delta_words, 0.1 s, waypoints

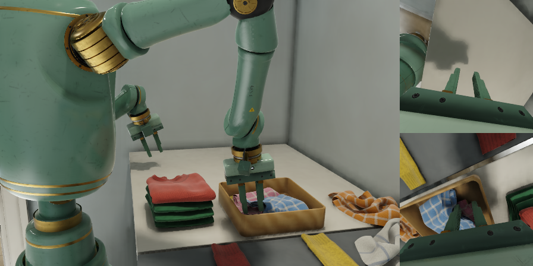R 128 373 797, 14 99 3, -99 14 -4, 26. L -156 360 1213, 29 94 20, 89 -34 29, 30. Base. Camera 1222, 0 24 97, 100 -1 0

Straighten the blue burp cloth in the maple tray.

R right 8 up 3 near 5 ccw 4 tipleft 1 open 4 L right 0 B500500500
